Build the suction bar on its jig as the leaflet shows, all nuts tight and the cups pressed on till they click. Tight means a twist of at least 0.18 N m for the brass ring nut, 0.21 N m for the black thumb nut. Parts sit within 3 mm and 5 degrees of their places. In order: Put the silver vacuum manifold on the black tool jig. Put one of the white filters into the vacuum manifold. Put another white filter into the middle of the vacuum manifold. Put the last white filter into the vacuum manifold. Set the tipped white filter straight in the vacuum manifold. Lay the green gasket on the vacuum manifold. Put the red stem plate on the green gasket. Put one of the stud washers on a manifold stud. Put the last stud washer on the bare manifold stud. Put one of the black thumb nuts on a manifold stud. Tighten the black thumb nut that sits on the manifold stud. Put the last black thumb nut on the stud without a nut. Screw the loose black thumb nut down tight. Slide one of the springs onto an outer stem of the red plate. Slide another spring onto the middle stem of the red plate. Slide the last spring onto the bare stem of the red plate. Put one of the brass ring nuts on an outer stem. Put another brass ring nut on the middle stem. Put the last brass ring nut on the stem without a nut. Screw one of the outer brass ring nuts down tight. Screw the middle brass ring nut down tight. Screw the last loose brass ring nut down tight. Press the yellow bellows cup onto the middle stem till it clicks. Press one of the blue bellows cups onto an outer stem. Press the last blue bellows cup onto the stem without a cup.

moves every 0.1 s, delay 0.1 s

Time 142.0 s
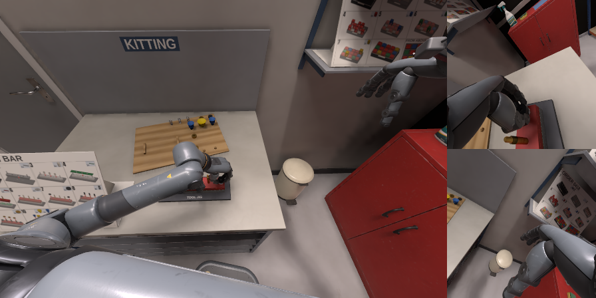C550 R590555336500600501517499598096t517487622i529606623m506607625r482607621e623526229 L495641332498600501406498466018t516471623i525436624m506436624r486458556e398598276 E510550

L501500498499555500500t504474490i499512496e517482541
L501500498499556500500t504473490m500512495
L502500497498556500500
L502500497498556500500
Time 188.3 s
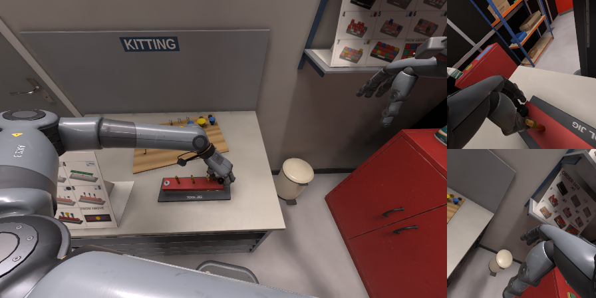C550 R590555336500600501517499598096t517487622i529606623m506607625r482607621e623526229 L493641332499600500409499542032t517478624i526429625m506429625r487460567e401556309 E510550

Lt500490500i499506500
Lt500496500i499507500m500506500
Lt501492498i500506499m500506498r500500499
Lt503477491i499512495m500513494r500500497
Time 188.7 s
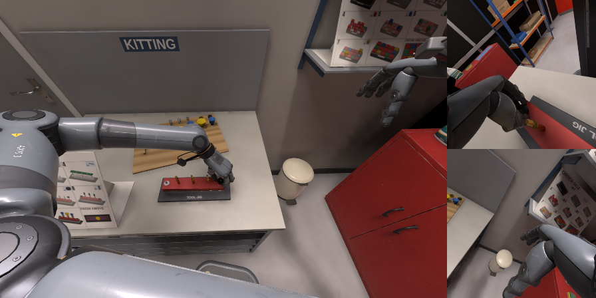C550 R590555336500600501517499598096t517487622i529606623m506607625r482607621e623526229 L493641332499600500409499542020t517471624i525435625m506433626r487460567e401556309 E510550

L500500500500507500500t505465484i499517493m500518491
L499500500500528500500t504470488i499513495m500516493r500500497e518504512
L500499500500546499500t502476491i499511496m500513494r500500497
L500499500500554500500t501474489i499513495m500515493r500500497
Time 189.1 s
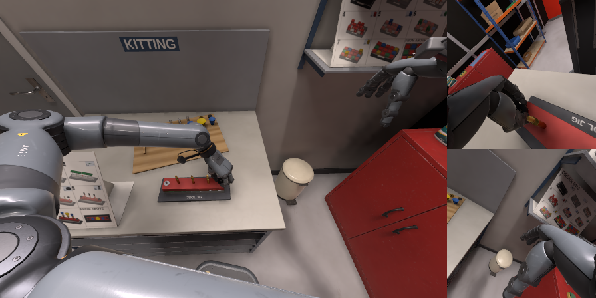C550 R590555336500600501517499598096t517487622i529606623m506607625r482607621e623526229 L493642332499600501419499558016t519469623i525437624m506435625r487460564e405557311 E510550

L500499500500549500500t498472487i499516494r500500497e537507517
L500499500500529500500t496470486i499515494m500516492r500500497
Lt493470486i499515495m500517492
Li499513495r500499498
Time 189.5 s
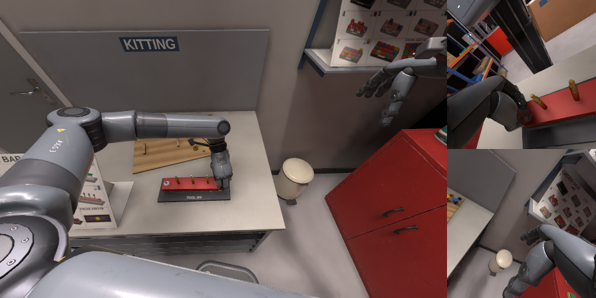C550 R590555336500600501517499598096t517487622i529606623m506607625r482607621e622526229 L492642332500600500469500595011t525466622i525441623m506436624r487460560e418560317 E510550

Lt493472487i499511496r500499498
Lt497481493i500506498m500511496r500500499
Lt500496499i500501500m500503499r500501501
Lt501501500i500499500m500500499
